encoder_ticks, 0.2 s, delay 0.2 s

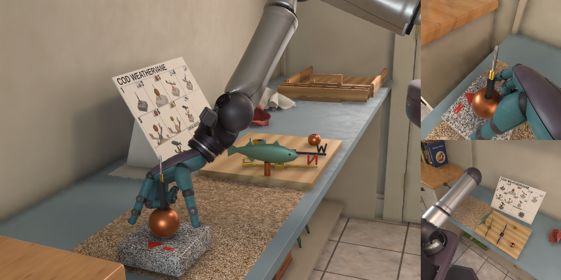R joints 23 71 45 93 34 -21 -36, 656 166 871, 9 49 -86, 98 -18 0, 71, tips 15 -12 123, 15 105 124, 6 43 74, -10 41 63, -22 41 58. Torso joints 754. Base. Camera 557 988 1257, 1 -96 -28, -100 0 -3
2310,2854,2556,3102,2440,1813,1633,71,15,-12,123,15,105,124,6,43,74,-10,41,63,-22,41,58,754,0,0,2048

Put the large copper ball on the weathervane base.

2350,2787,2556,3145,2475,1855,1611,71,15,-12,123,15,106,124,6,43,74,-10,41,65,-22,40,59,755,0,0,2048
